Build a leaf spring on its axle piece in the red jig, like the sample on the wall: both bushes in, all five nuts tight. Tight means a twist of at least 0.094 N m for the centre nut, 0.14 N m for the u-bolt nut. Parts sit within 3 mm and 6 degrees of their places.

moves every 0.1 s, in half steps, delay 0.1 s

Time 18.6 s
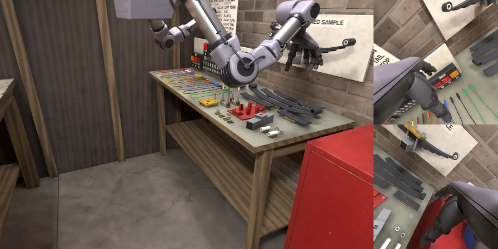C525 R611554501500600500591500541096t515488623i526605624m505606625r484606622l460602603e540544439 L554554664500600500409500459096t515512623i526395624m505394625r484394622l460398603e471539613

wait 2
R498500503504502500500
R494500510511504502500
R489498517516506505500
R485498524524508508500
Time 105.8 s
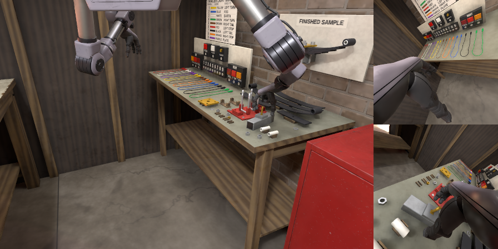C525 R588607518501600500437501578074t515502624i525591625m505591625r489540566l473538560e569530436 L429555600500600500466500406096t515512623i526395624m505394625r484394622l460398603e403551512

R502534501
R502528501500498500500
R500518500
hold
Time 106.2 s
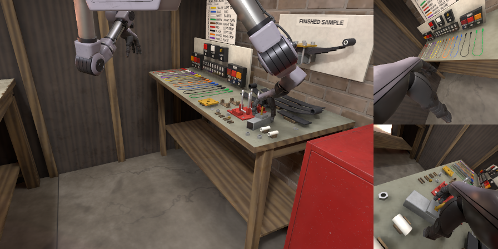C525 R588613518499600500436500577074t515502624i525591625m505591625r489540566l473538560e566534439 L429555600500600500466500406096t515512623i526395624m505394625r484394622l460398603e403551512

hold
Rt500503500i500498500m500498500
Rt500506500i499494500m500495500
Rt500506500
Rt500506500i499494500m500495500
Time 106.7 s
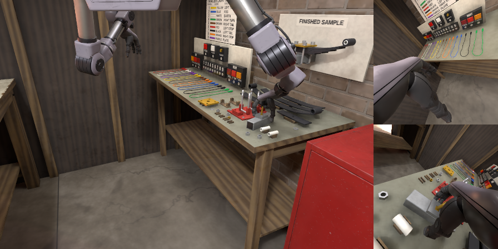C525 R588613518500600500436500577067t515506624i524587625m505588625r489540566l473538560e566534439 L429555600500600500466500406096t515512623i526395624m505394625r484394622l460398603e403551512

Rt500505500i499495500m500495500
Rt500505500i500499500m500495500
Rt500504500m500495500
Rt500504500m500501500
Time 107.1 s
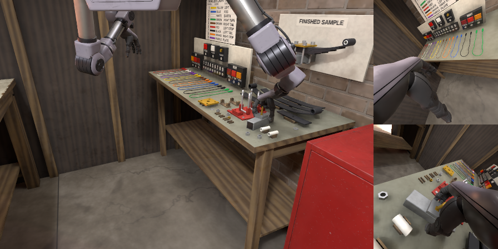C525 R588613518500600500436500577057t515512624i524584625m505584625r489540566l473538560e566534439 L429555600500600500466500406096t515512623i526395624m505394625r484394622l460398603e403551512

Rt500504500m500501500
Rt500504500
Rt500504500
hold
Rt500503500
hold
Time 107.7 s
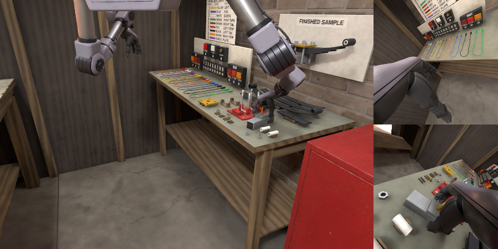C525 R588613518500600500436500577051t515519624i524585625m505585625r489540566l473538560e566534439 L429555600500600500466500406096t515512623i526395624m505394625r484394622l460398603e403551512

Rt500503500
hold
Rt500502500
Rt499502500
hold
Rt500502500
Rt500502500
Rt500502500
Rt500502500
Rt500502500
Rt500502500
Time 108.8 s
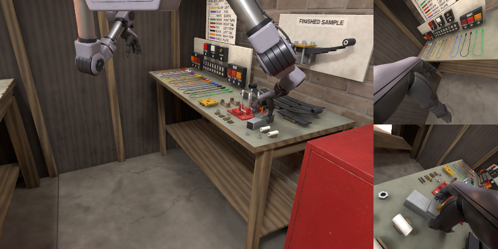C525 R588613518500600500436500577044t515526624i524585625m505585625r489540566l473538560e566534439 L429555600500600500466500406096t515512623i526395624m505394625r484394622l460398603e403551512

Rt500502500
Rt500502500
hold
Rt500502500
hold
Rt500502500
hold
Rt500502500
hold
hold
Rt500502500
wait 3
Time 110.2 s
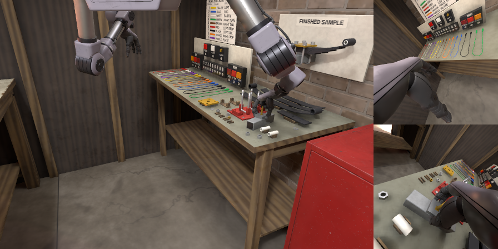C525 R588613518500600500436500577036t515533624i524584625m505584625r489540566l473538559e566534439 L429555600500600500466500406096t515512623i526395624m505394625r484394622l460398603e403551512

Rt500503499i500496500m500497499
Rt501516494i499489499m500490498r500500498l500500498
Rt503527488i499483498m500484496r500500497
Rt504530486i499482498m500483496l500500497
R500494500i499482498m500483497r500500497
R500470500i499481498r500500497l500500498
R502438501l500500498
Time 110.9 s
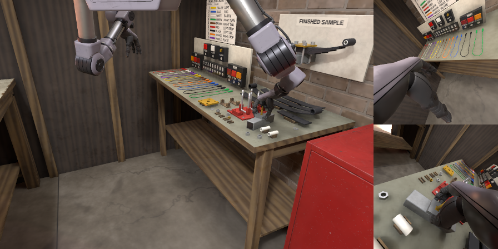C525 R588613518500600500436500577034t515534623i524583625m505583625r489540562l473538556e566534439 L429555600500600500466500406096t515512623i526395624m505394625r484394622l460398603e403551512

R503394502i499482498r500500497l500500498
R500358504
R493352522502504501500r500501497l500501498
R491368551502510501500
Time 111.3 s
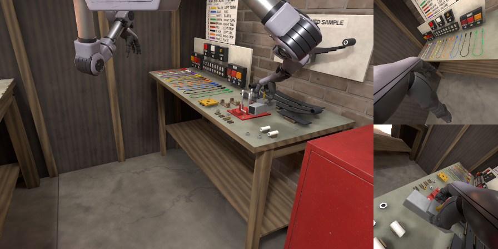C525 R588591518501600500436501577034t515533624i524582625m505582626r489540559l473538554e577521431 L429555600500600500466500406096t515512623i526395624m505394625r484394622l460398603e402551512

R487418591501518503500
R486456624502526501500r500501498l500501498
R480484641502530501500
R481492632500528500500
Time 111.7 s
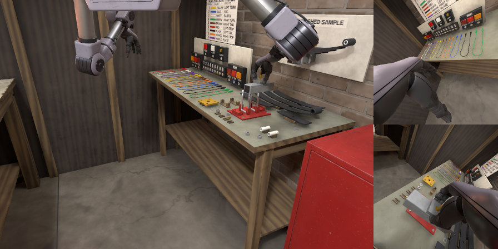C525 R586577538500600500448500585034t515533624i524582625m505582626r488542557l473539552e579523438 L429555600500600500466500406096t515512623i526395624m505394625r484394622l460398603e403551512

R486504593500518500500
R490516557501510498500
R497516524501504498500
R498506511
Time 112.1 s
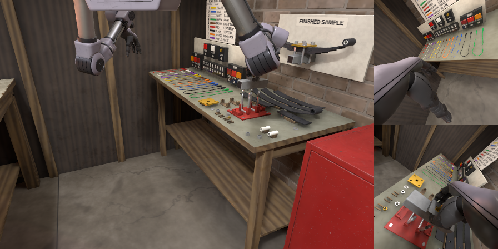C525 R583579555499600500458500591034t515533623i524582625m505582626r488542556l472539551e562540462 L429555600500600500466500406096t515512623i526395624m505394625r484394622l460398603e403551512

hold
R499496502
R497496501
R497494501
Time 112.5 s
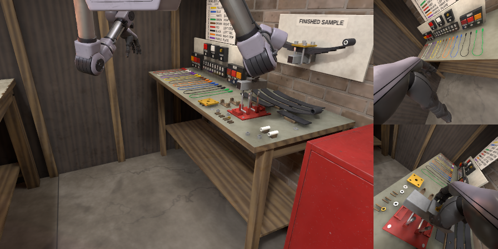C525 R583580555500600500458500591034t515533623i524582625m505582626r488542556l472539551e561541462 L429555600500600500466500406096t515512623i526395624m505394625r484394622l460398603e403551512

hold
hold
hold
hold
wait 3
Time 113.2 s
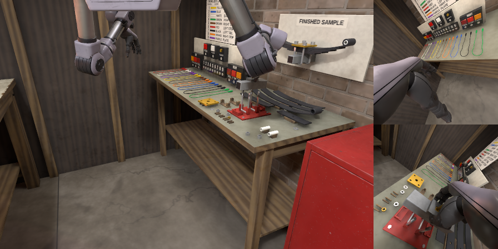C525 R582580555500600500458500591034t515533623i524582625m505582626r488542556l472539551e561541462 L429555600500600500466500406096t515512623i526395624m505394625r484394622l460398603e403551512

R500510500506502494500
R499528497508502491500
R498544496505500492500
R502548501
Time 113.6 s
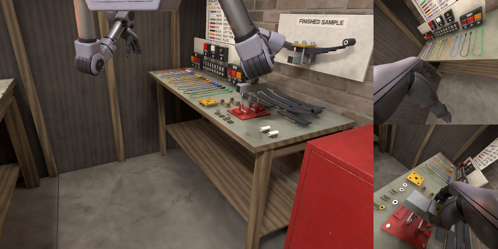C525 R582585555504600503459499591034t515533623i524582625m505582626r488542556l472539551e558543460 L429555600500600500466500406096t515512623i526395624m505394625r484394622l460398603e403551512

R502550501
R500550500
R500552500
R502548501
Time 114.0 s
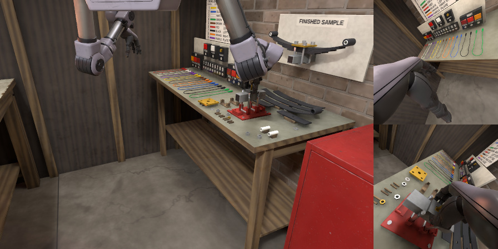C525 R582596555505600503458499591034t515533623i524582625m505582626r488542556l472539551e554544462 L429555600500600500466500406096t515512623i526395624m505394625r484394622l460398603e403551512

R502542501
R500532500
R499518502
hold
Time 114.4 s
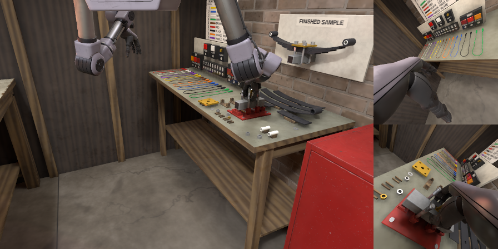C525 R582605555505600503458499591034t515533623i524582625m505582626r488542556l472539551e552545464 L429555600500600500466500406096t515512623i526395624m505394625r484394622l460398603e403551512

hold
R501494503
hold
Rt505529487m500484495r500501500l500501499
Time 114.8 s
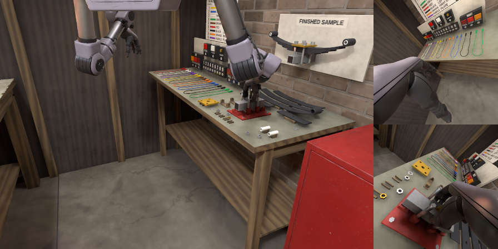C525 R582606555505600503458499591034t515533623i524582625m505582626r488542556l472539551e551546465 L429555600500600500466500406096t515512623i526395624m505394625r484394622l460398603e403551512

R502494504
hold
R501494503
hold
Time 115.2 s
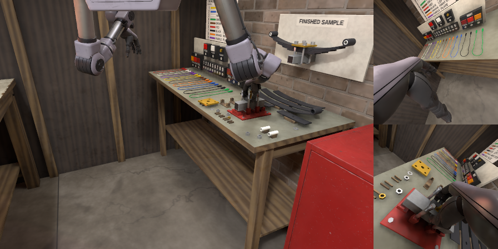C525 R582606556505600503458499591034t516533624i524582625m505582625r488543556l472540550e551546465 L429555600500600500466500406096t515512623i526395624m505394625r484394622l460398603e403551512

hold
R502498501503500499500
R502502501
R502506501503498499500
R501504503
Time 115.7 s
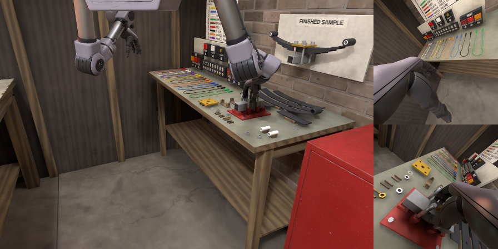C525 R582607556505600504458498591034t516533624i524582625m505582625r488543556l472540550e551546465 L429555600500600500466500406096t515512623i526395624m505394625r484394622l460398603e403551512

R499506502
R500496500
R499494502
R499496502
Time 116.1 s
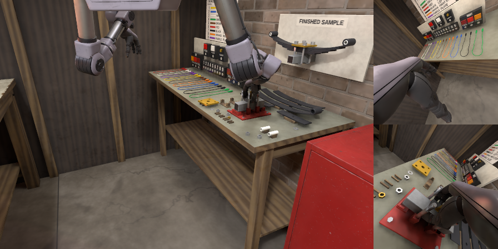C525 R582607556505600505458498591034t516533624i524582625m505582625r488543556l472540550e551546465 L429556600500600500466500406096t515512623i526395624m505394625r484394622l460398603e403551512

hold
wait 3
R501494503
R499492502
R499490502
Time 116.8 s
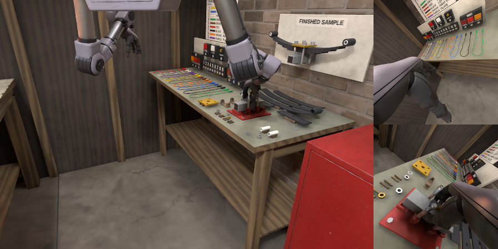C525 R582607556505600504458498591034t516533624i524582625m505582625r488543556l472540550e551546466 L429555600500600500466500406096t515512623i526395624m505394625r484394622l460398603e403551512

R500490500
R503492499500500500500
Rt503529487i499483497
R502494501
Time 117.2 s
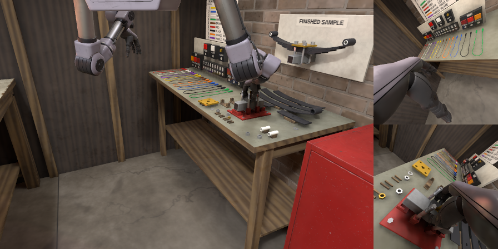C525 R582606556505600504458498591034t516533624i524582625m505582625r488543556l472540550e551546465 L429555600500600500466500406096t515512623i526395624m505394625r484394622l460398603e403551512

hold
hold
R502496501501498498500
R503500499502496497500
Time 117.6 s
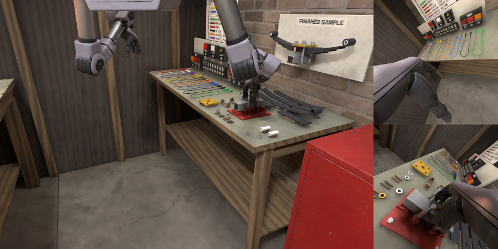C525 R582606556506600504457499590034t516533624i524582625m505582625r488543556l472540550e551546465 L429555600500600500466500406096t515512623i526395624m505394625r484394622l460398603e403551512

R503502499
R501504498501498498500
R500504500
R500506500
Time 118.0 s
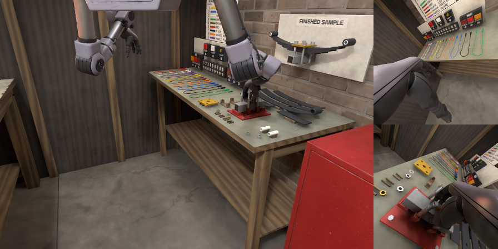C525 R583608556507600505456499590034t516533624i524582625m505582625r488543556l472540550e551546466 L429555600500600500466500406096t515512623i526395624m505394625r484394622l460398603e403551512

R500504500
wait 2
R500502500t501515495i500491499m500492498
Rt500499500i500499500m500499500
R500502500i500501500m500501500
hold
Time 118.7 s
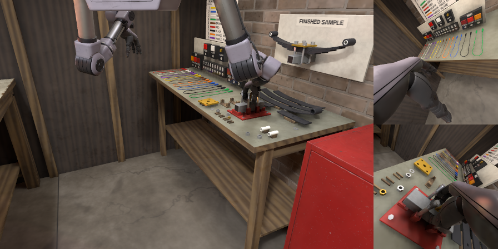C525 R583609556507600505456498590037t516531624i524583625m505582625r488543556l472540550e550546466 L429555600500600500466500406096t515512623i526395624m505394625r484394622l460398603e403551512

Rt500500499i500501500m500501500
Rt500499500i500501500m500501500
Rt500495500i500505500m500505500
Rt500485501i501509500m500508500r500498505l500499504
Rt499480501i501514500m500510500r500497506l501498506
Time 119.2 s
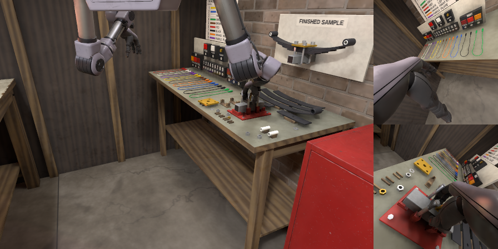C525 R583609556507600505456498590044t516528624i524586625m505586625r488543556l472540550e550546466 L429555600500600500466500406096t515512623i526395624m505394625r484394622l460398603e403551512

Rt499480500i501514499m500509500r500497507l501498506
Ri501511499m500505500r500499506l500499505
Ri501507499m500501500
Ri500503499m500498500l500500502
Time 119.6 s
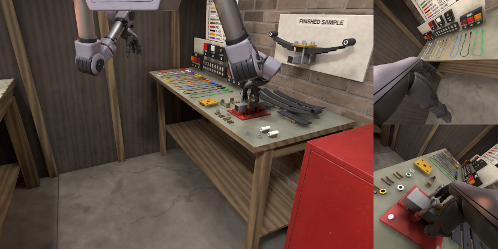C525 R583609556507600505456498590078t515507624i526602625m505596625r489540564l473538558e550546466 L429555600500600500466500406096t515512623i526395624m505394625r484394622l460398603e403551512

Ri500499500m500497500
Ri500497500m500497500
Ri500497501m500497500
Ri500497501m500497500l500500501
Ri500497501m500497500
Ri500497500m500497500
R498502496i500497500
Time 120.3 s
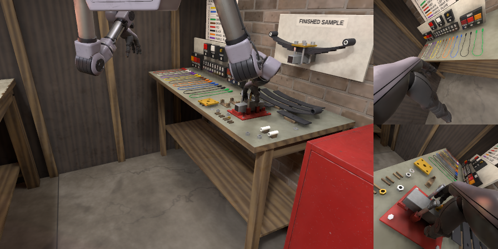C525 R583609556507600505456498590074t515505624i525598625m505590625r489540566l473538560e550546466 L429555600500600500466500406096t515512623i526395624m505394625r484394622l460398603e403551512

hold
hold
hold
R497480498
R497456498
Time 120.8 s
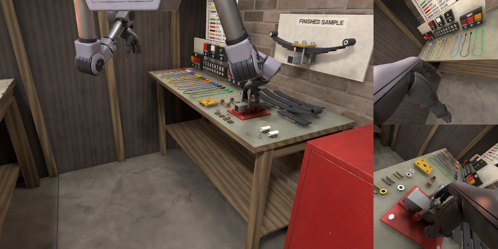C525 R583609556507600505456498590073t515505624i525597625m505589625r489540566l473538560e550546466 L429555600500600500466500406096t515512623i526395624m505394625r484394622l460398603e403551512

R497436498
R499430497
R502436501
R504454505i500499500
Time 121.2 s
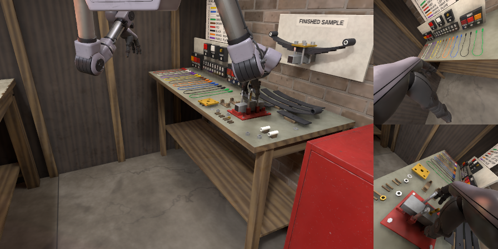C525 R582596555507600505456499590072t515505624i525597625m505589625r489540566l473538560e554545461 L429555600500600500466500406096t515512623i526395624m505394625r484394622l460398603e403551512

R502474504i500498500
Ri500497500
hold
Ri500497500
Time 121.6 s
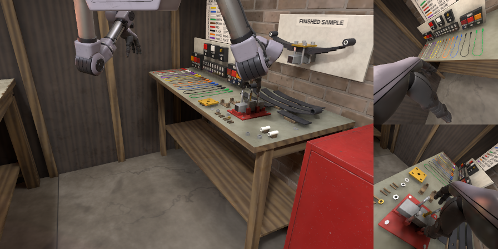C525 R582591556507600505456499590071t515505624i525594625m505589625r489540566l473538560e555544461 L429555600500600500466500406096t515512623i526395624m505394625r484394622l460398603e403551512

hold
Rt500498501i500500501m500494499
Rt500493501i500506501m500478491
Rt501487500i501510500m500459469
Rt501485498i501510498m500464458
